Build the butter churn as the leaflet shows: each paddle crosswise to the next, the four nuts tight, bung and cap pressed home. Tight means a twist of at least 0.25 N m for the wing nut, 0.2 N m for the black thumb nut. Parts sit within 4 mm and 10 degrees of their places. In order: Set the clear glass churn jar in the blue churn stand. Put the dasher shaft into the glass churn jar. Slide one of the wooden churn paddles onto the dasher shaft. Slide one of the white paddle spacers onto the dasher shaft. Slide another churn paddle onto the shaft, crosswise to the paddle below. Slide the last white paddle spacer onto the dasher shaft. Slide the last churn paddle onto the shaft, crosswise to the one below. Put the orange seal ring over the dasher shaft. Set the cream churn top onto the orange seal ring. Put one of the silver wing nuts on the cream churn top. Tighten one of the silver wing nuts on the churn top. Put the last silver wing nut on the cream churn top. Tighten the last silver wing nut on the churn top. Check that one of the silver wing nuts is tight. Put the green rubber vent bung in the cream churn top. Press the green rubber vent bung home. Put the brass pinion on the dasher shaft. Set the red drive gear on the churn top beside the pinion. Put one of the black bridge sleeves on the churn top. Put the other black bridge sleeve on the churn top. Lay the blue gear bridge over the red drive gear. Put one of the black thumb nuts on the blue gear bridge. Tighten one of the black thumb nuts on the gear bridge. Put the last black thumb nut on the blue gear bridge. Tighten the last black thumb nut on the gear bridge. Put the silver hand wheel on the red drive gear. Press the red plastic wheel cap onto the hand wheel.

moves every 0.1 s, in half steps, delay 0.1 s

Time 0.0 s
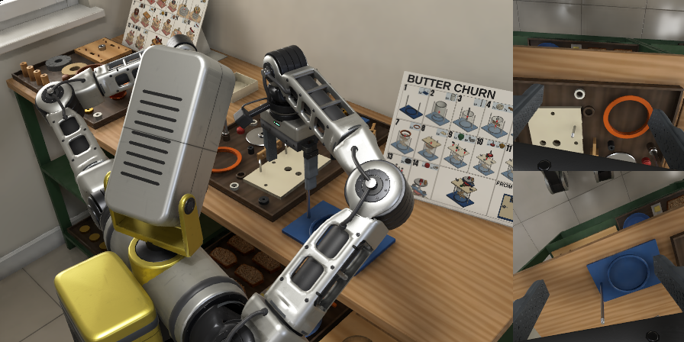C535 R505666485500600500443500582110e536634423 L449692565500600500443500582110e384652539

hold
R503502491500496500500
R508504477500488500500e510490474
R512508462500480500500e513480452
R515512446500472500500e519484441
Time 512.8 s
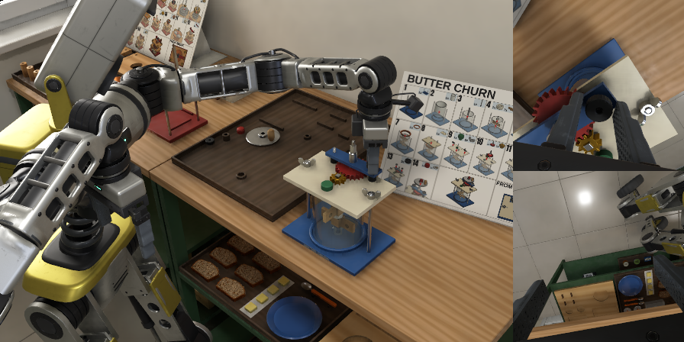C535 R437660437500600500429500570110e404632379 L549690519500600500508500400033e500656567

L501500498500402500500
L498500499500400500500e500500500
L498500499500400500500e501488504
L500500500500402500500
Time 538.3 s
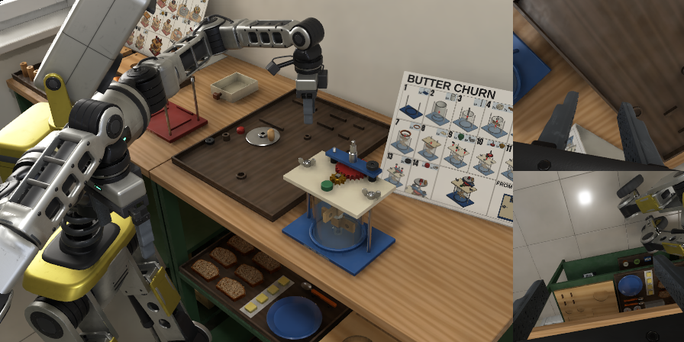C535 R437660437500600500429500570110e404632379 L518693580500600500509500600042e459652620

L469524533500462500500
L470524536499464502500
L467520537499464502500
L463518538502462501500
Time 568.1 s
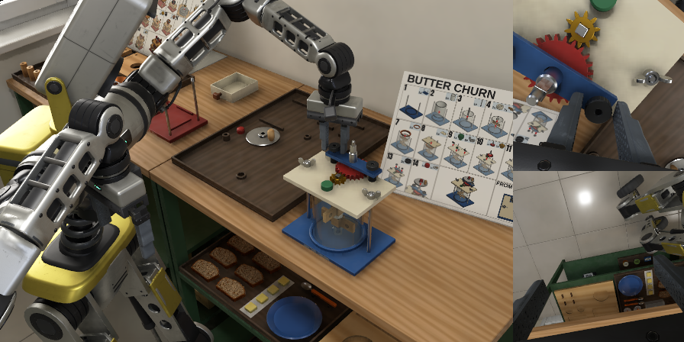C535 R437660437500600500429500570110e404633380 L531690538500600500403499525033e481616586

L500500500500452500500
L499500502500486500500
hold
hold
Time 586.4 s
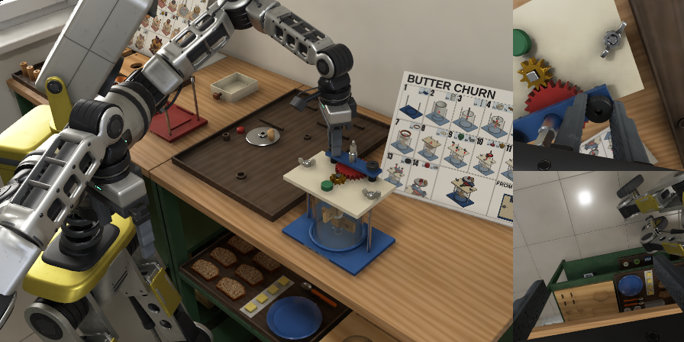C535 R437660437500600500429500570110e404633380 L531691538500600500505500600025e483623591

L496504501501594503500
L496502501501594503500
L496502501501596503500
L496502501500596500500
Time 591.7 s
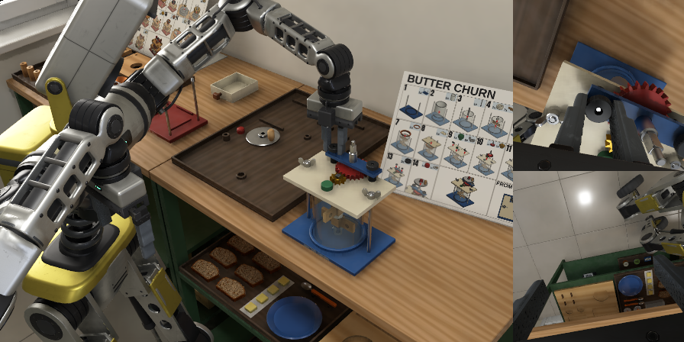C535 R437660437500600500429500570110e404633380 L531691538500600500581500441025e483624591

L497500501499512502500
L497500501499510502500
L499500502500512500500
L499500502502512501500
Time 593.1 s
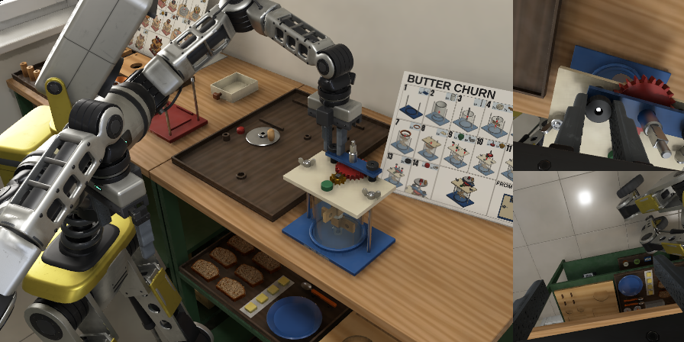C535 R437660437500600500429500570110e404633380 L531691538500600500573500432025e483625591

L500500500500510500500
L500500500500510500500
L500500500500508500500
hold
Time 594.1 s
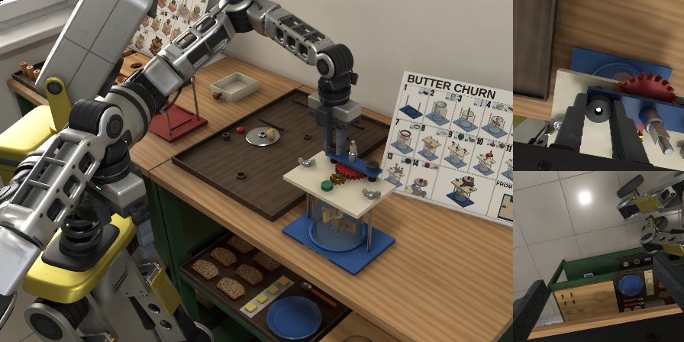C535 R437660437500600500429500570110e404633380 L531691538500600500569500427039e483625591

hold
hold
hold
L500486500500492500500
L499470502500484500500
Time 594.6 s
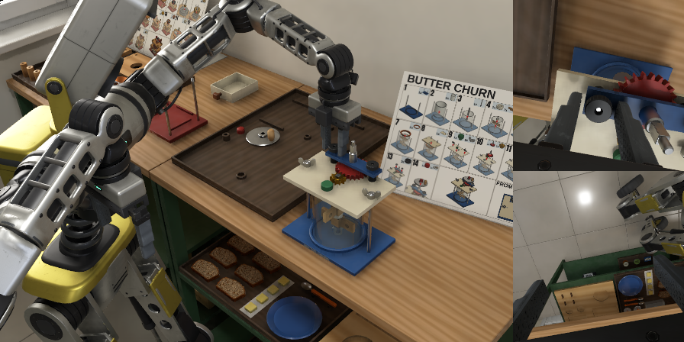C535 R437660437500600500429500570110e404633380 L531691538500600500569500428036e483624591

L495468515500478500504
L491476531500470500500
L487488548500466500500
L483498560500468500500
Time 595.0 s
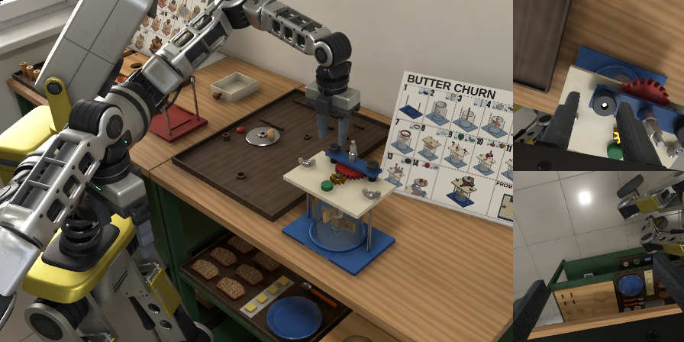C535 R437660437500600500429500570110e404633380 L530685543500600500582500443040e479623596

L479504565500468500500
L480506567500468500500
L478510566500468500505
L473514567501468503500
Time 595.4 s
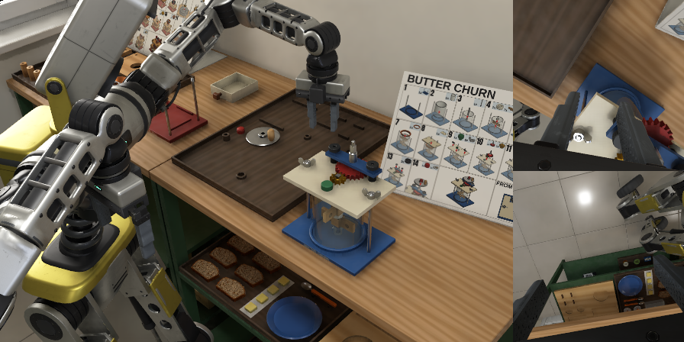C535 R437660437500600500429500570110e404633380 L525685557501600500594499465040e470629608

L472522571501468503500
L473528575502468501497
L470534576500470500500
L468538576500470500500
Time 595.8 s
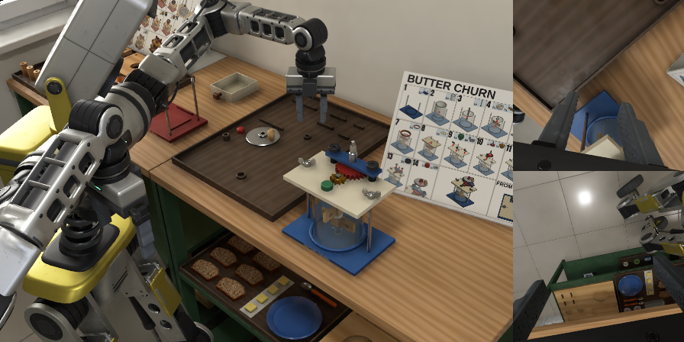C535 R437660437500600500429500570110e404633380 L519691574500600500599500489042e461645619

L467538573502470501500
L465534572502470501500e455614511
L465536572502468501500e451592506
L464540574502468501500e447564504
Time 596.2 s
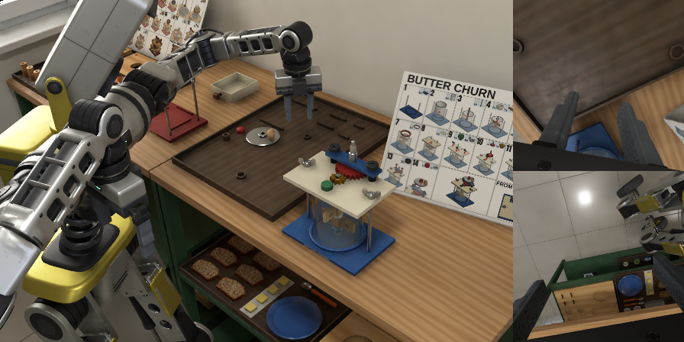C535 R437660437500600500429500570110e404633380 L512699590500600499599500512042e450670622

L464536574502470501500e442540507
L463530574502470501500e439520510
L459530570502470501500e437506509
L458530570502472501500e437508505
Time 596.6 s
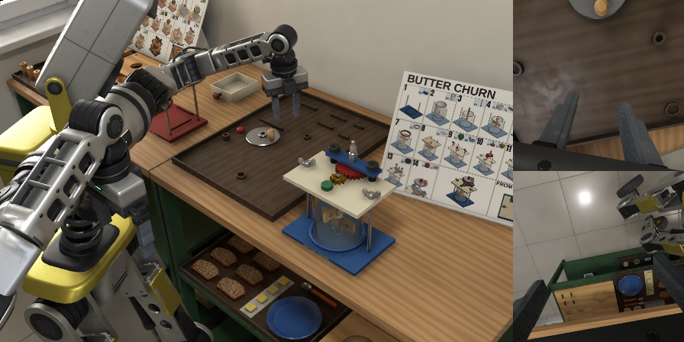C535 R437660437500600500429500570110e404634380 L504707606500600499593500536042e436676624

L459528572502472501500
L461528571500472500500
L463532567500472500500
L465538562502474501500
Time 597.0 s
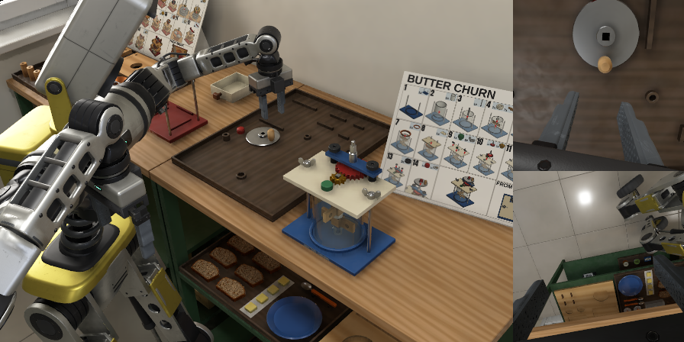C535 R437660437500600500429500570110e404633380 L495713621500600499583500555042e425682623

L473552545502482501500
L482562527500490500500
L489556513e481508495
L495544502
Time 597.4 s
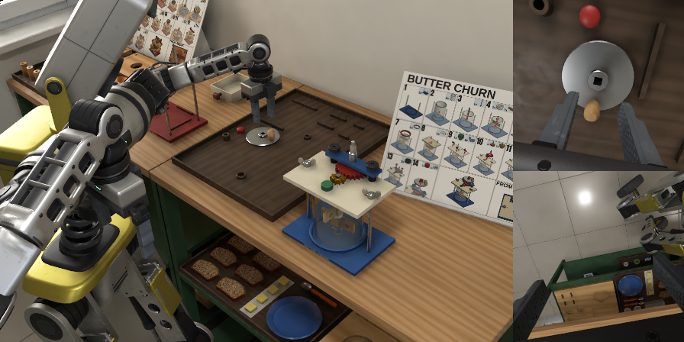C535 R437660437500600500429500570110e404633380 L489725630500600499576500565042e419685621

L499524497502500501500
L501508498
hold
hold
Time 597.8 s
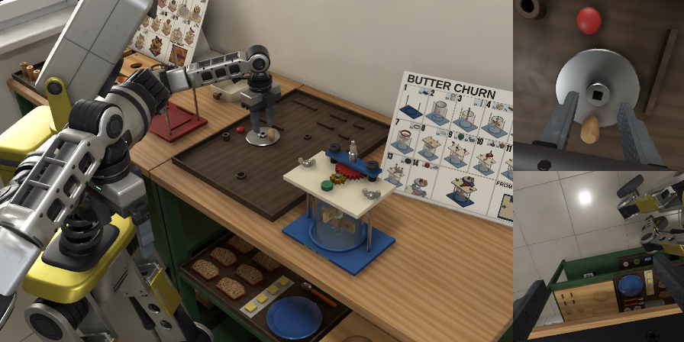C535 R437660437500600500429500570110e404633380 L489730630500600500576500565042e418685621

L500500500500500500496
L498504499
L498508499
L497510501
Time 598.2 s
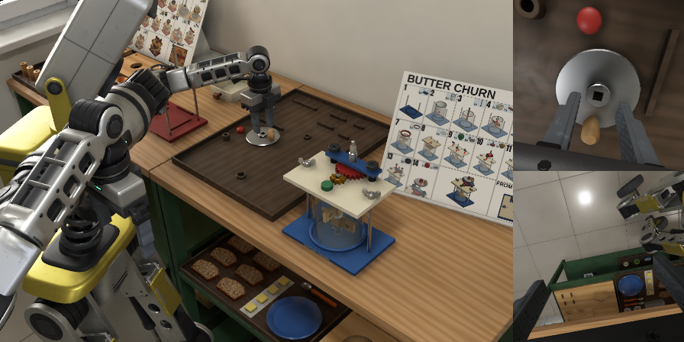C535 R437660437500600500429500570110e404633380 L489731630500600500576500565038e418686621

L499512502
L500512500
L498510499
L497510501
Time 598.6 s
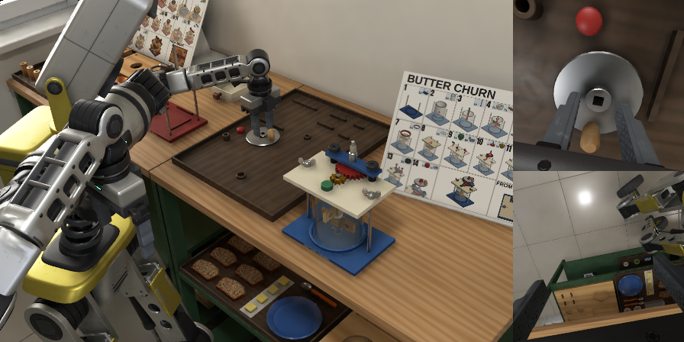C535 R437660437500600500429500570110e404633380 L488733630500600500576500565038e417686620

L497512501
L499512502
L499510502500498500500
L498508499
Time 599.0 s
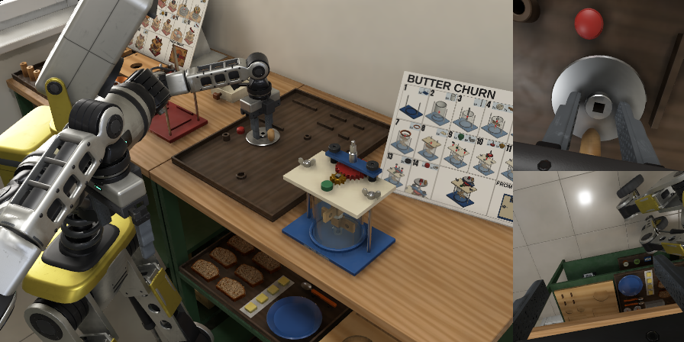C535 R437660437500600500429500570110e404633380 L488736630500600500576500566038e417687620

hold
hold
L500502500
hold
L500500500500500500462
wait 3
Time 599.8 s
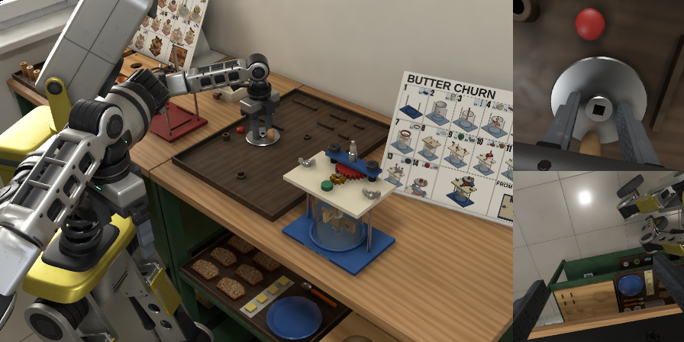C535 R437660437500600500429500570110e404634380 L488736630500600500575500566029e417687620

hold
hold
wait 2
L499484502
L500466500
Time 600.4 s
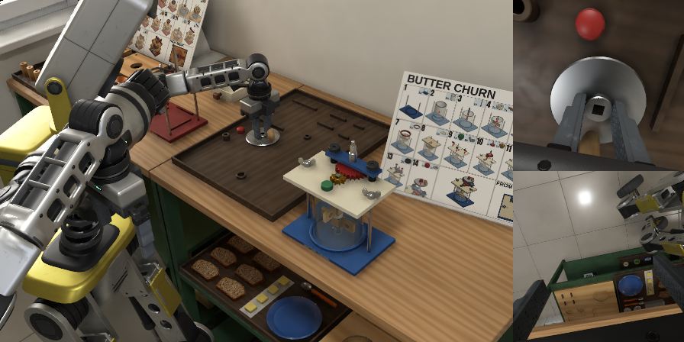C535 R437660437500600500429500570110e404634380 L488735630499600500575500566027e417687620

L507454492
L517450483
L530456470
L540468459498498499500
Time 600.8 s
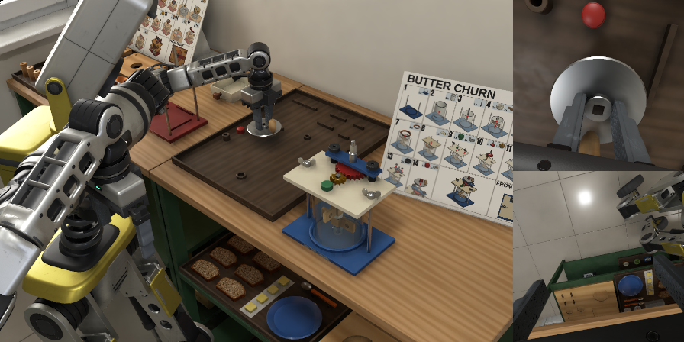C535 R437660437500600500429500570110e404633380 L491725627500600500575500566027e421685622

L548482451
L550490446500498500500
L550490444
L550486444498498499500e550468508
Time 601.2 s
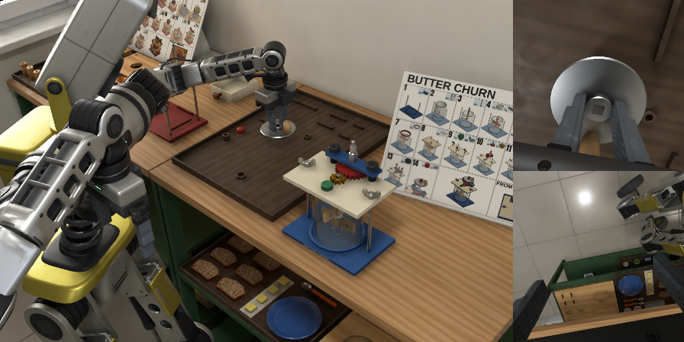C535 R437660437500600500429500570110e404633380 L502722615499600500574500567027e432681623

L550486446
L547486447
L548486445501498498500
L548484443
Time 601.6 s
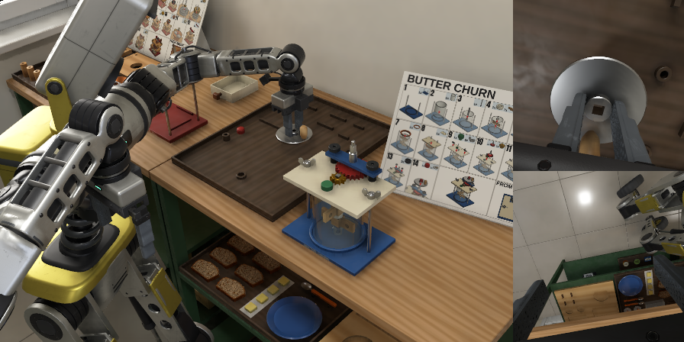C535 R437660437500600500429500570110e404633380 L513719603500600500573500568027e444672624

L548480443
L548476445
L539468446498498499500
L526460446
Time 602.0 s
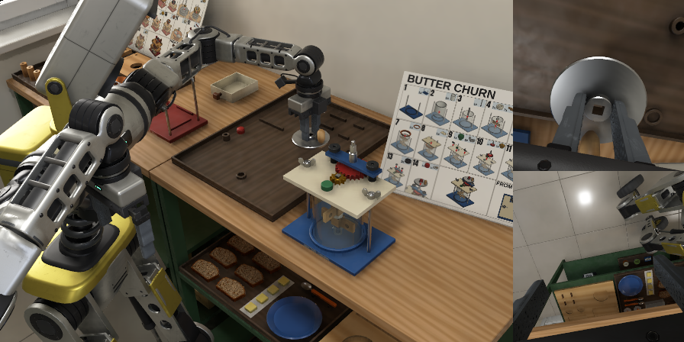C535 R437660437500600500429500570110e404633380 L523714590500600500573500569027e457655621

L516450450500498500500
L510442455
L508436454498498499500
L508434454
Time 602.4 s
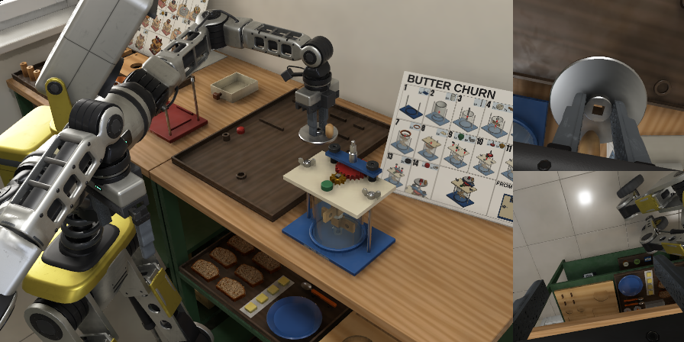C535 R437660437500600500429500570110e404633380 L525702580500600500571500570027e464645617

L508434456500498500500
L508434456e522460476
L510438455500498500500
L511446453
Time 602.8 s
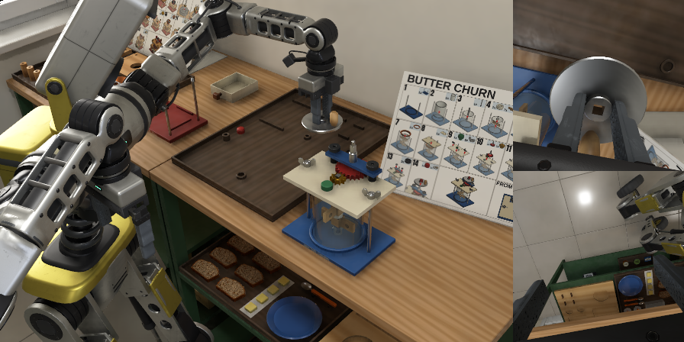C535 R437660437500600500429500570110e404633380 L527688570500600500570500571027e468635611

L515452446
L518458438500498500500
L519462437
L519462437
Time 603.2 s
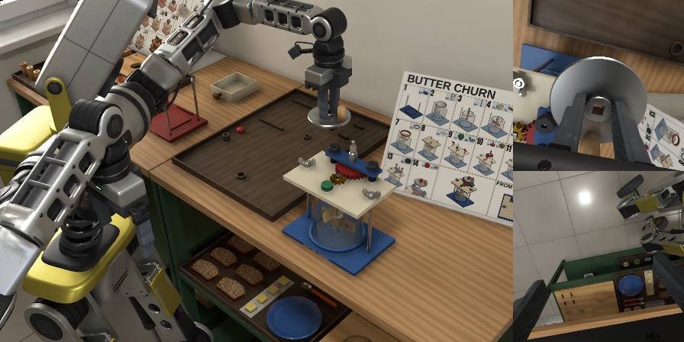C535 R437660437500600500429500570110e404633380 L531678556500600500570500572027e475625601

L520462435
L518464434
L518472432498498499500
L522482434
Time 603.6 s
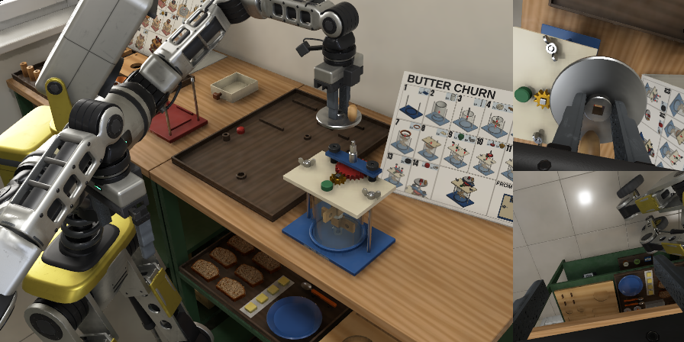C535 R437660437500600500429500570110e404633380 L535671542500600500569500572027e480618589

L523496436
L522508444
L516516463
L508520484
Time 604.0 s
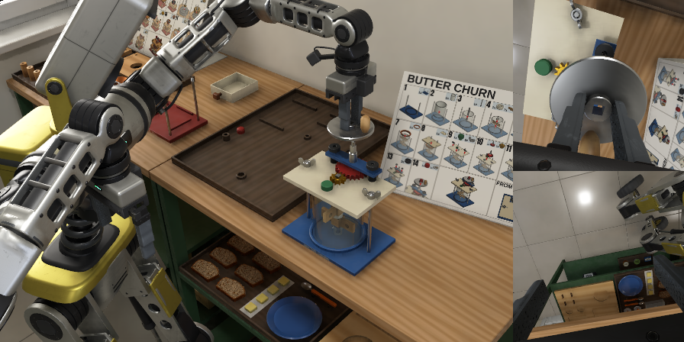C535 R437660437500600500429500570110e404633380 L540672530500600500569501572027e486617578

L502512494
hold
hold
hold
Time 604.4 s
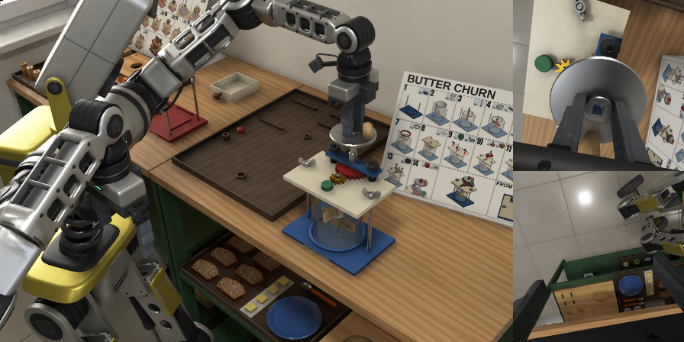C535 R437660437500600500429500570110e404633380 L540674529500600499569501572027e486618577

L499500502
L500502500
L501504498
L501504498
L500504500
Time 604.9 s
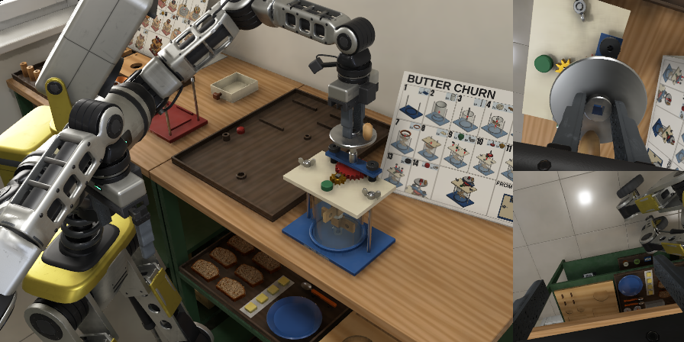C535 R437660437500600500429500570110e404633380 L540674529500600499569501572027e486618577

L500504500
L499504502
L499504502
L500504500
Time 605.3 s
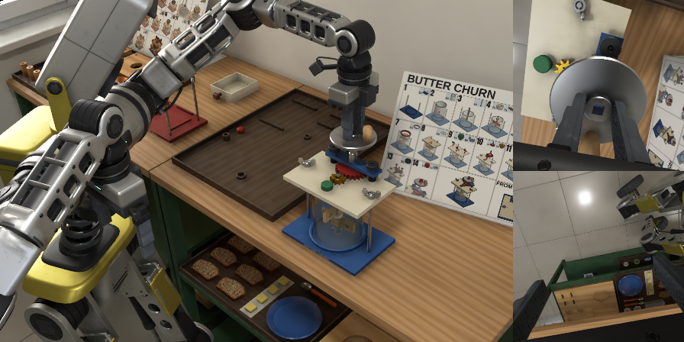C535 R437660437500600500429500570110e404633380 L540676529500600499569501572027e486618578

L498504499
L498506499
L500506500
L500506500
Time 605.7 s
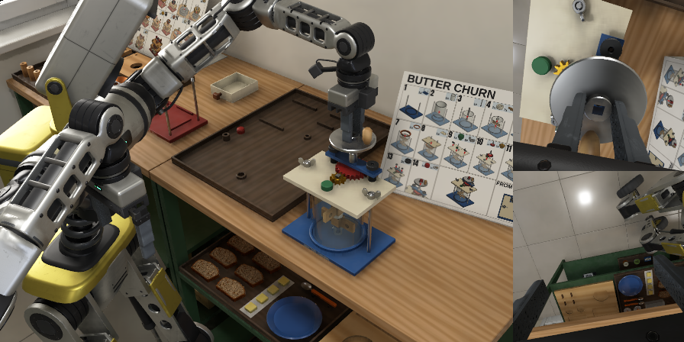C535 R437660437500600500429500570110e404633380 L540677529500600499569500572027e487619578

L501504498
L501506498
L500506500
L500506500
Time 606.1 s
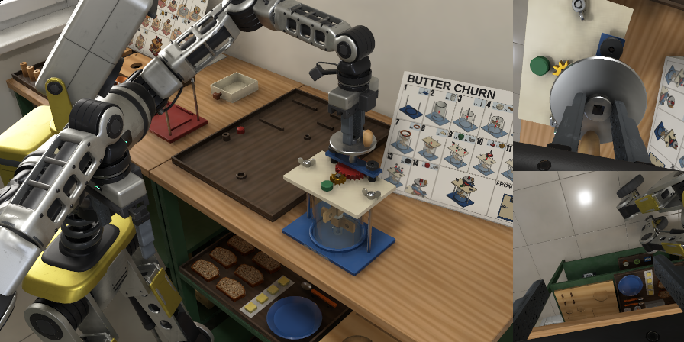C535 R437660437500600500429500570110e404633380 L540679529500600499569500572027e487619578

L500506500
L500506500
L500506500
L500506500
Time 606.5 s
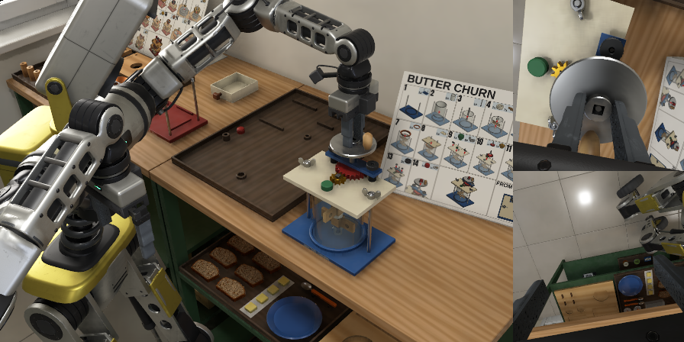C535 R437660437500600500429500570110e404633380 L540680529500600499569500572027e487620578

L498504499
L499504497
L499504497
L498504499
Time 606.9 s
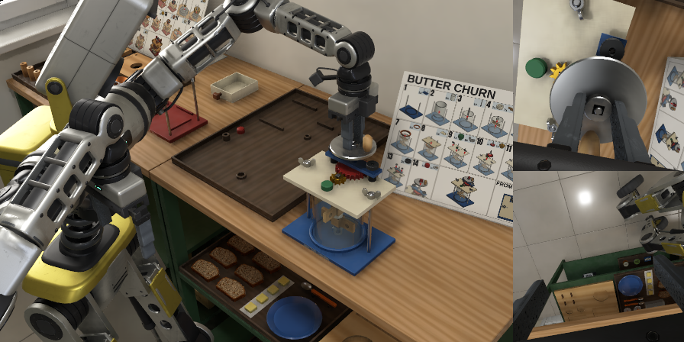C535 R437660437500600500429500570110e404633380 L540682529500600499569500572027e487620578

L498506499500500500500
L498506499
L498506499
L497504501
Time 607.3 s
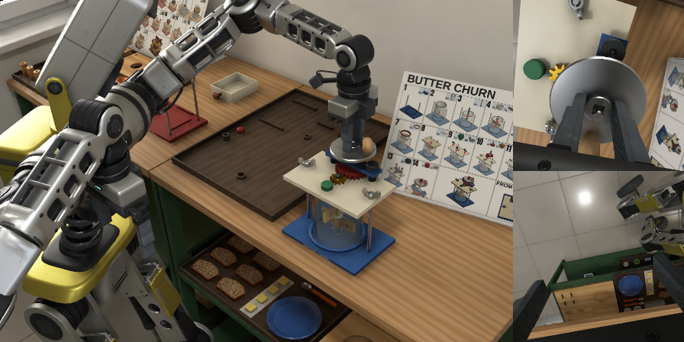C535 R437660437500600500429500570110e404633380 L540683529500600500569500572027e488620578

L497504501
L500498500
L498496499
hold
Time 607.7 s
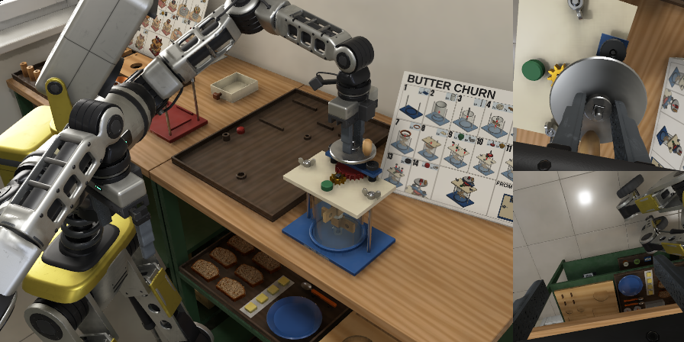C535 R437660437500600500429500570110e404633380 L540683529500600499569500572027e488621578

hold
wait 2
L498498499500500500515
L498500499500500500513
hold
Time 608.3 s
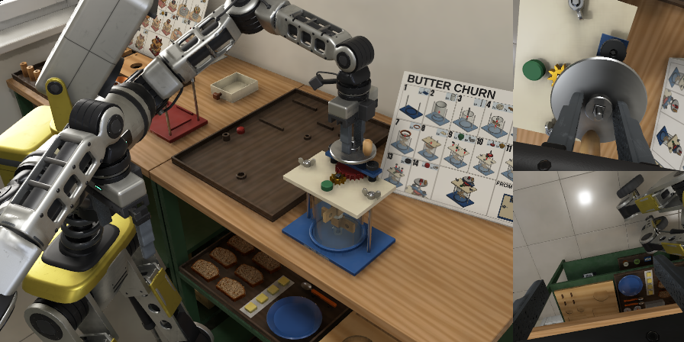C535 R437660437500600500429500570110e404633380 L540683529500600500569500572042e487620578

hold
hold
L499500502
hold
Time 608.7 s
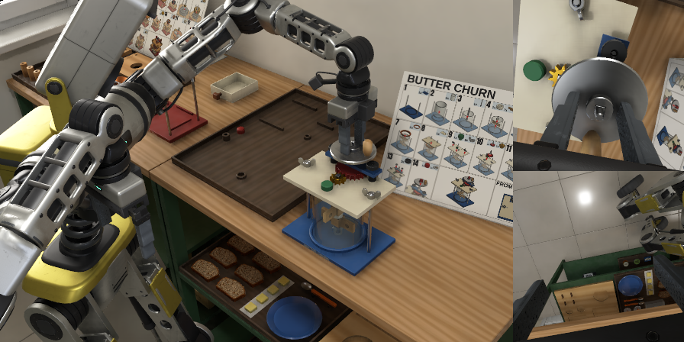C535 R437660437500600500429500570110e404633380 L540683529500600500569500572040e487621578

hold
hold
L499480502
L497460503
L492452505
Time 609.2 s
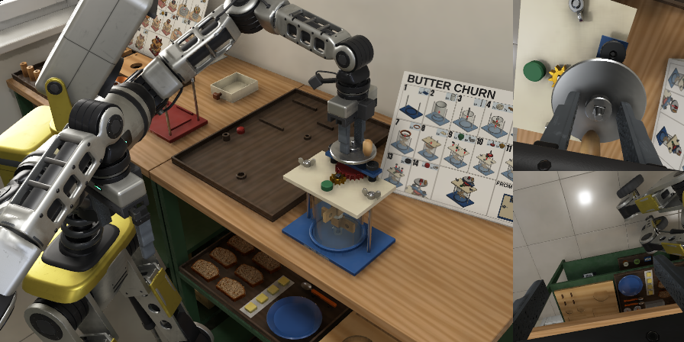C535 R437660437500600500429500570110e404633380 L540680529500600500569500572040e487619579

L488458509
L494476506
L497492503
L500500500
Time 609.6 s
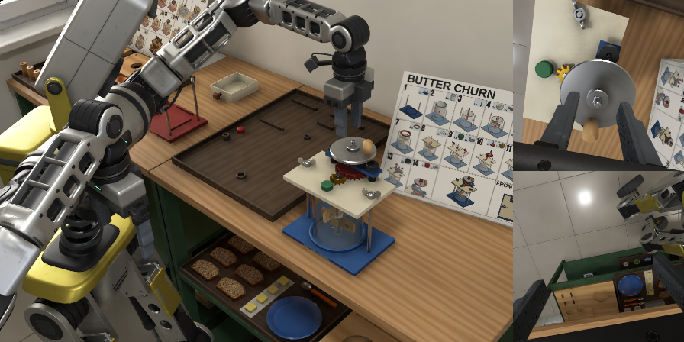C535 R437660437500600500429500570110e404633380 L538673530500600499569500572040e485617580

hold
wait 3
L501500504
L503502510503502499500
L504502518503502497500e494492504
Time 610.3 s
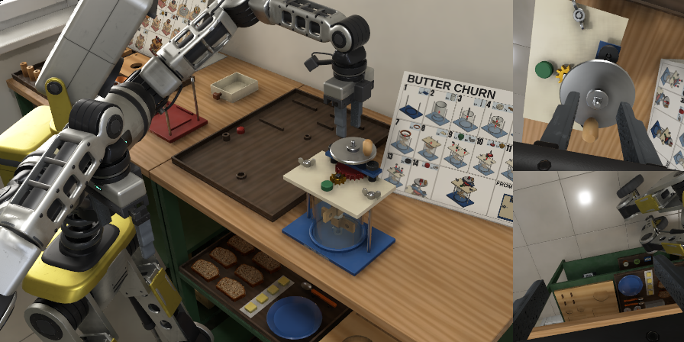C535 R437660437500600500429500570110e404633380 L538673531500600500569500572040e485617580

L506502525503504497500
L507502532505504498500e486488508
L506504541506504496500e485484507
L508502548506506494500e481484512
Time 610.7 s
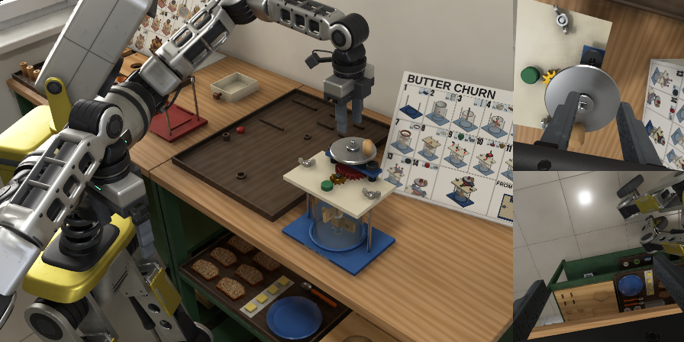C535 R437660437500600500429500570110e404633380 L539674537503600503571496570040e482614582

L507502558508506495500e479484516
L506504566508506496500e477484517
L506504572510508497500e474484518
L503506580510508495500e472484519
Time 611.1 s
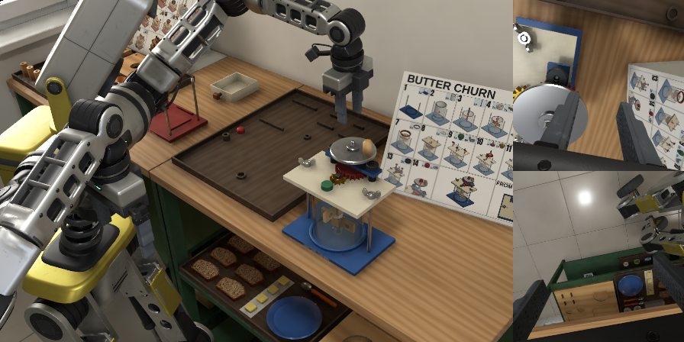C535 R437660437500600500429500570110e404634380 L541675551507599509574489566040e477611586

L498506587510508497500e467482522
L494506593509508499500e466484524
L488510598509506499500e463484525
L483512600507504498500e461486526
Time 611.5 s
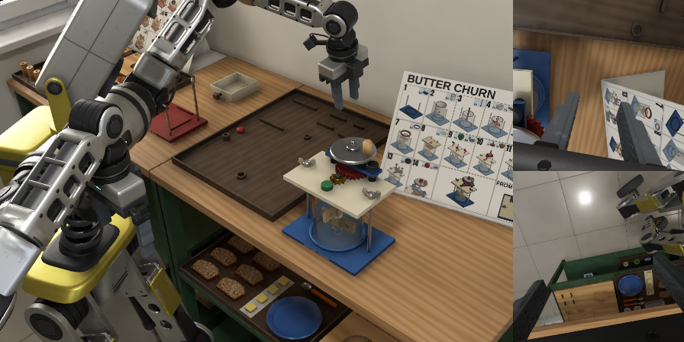C535 R437660437500600500429500570110e404633380 L540676571509598515578483560040e469608591

L475514604506504500500e458488527
L468518605506504500500e458490527
L460522605506504502500e456494527
L454524603e457496525
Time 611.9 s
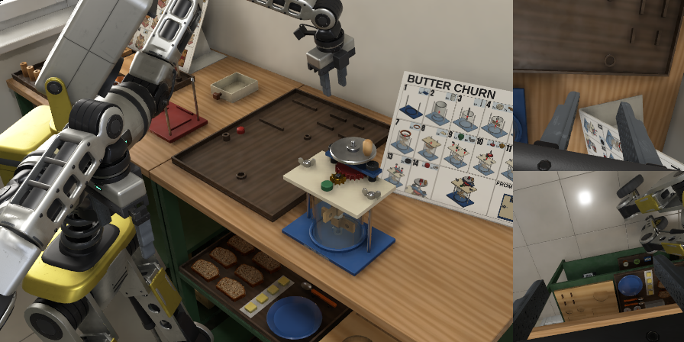C535 R437660437500600500429500570110e404634380 L534680594510598519580481557040e459606598

L447528598503502503500e457498525
L441532593501502504500e457500525
L434538587498502506500e457504525
L431542579498502506500e459508525
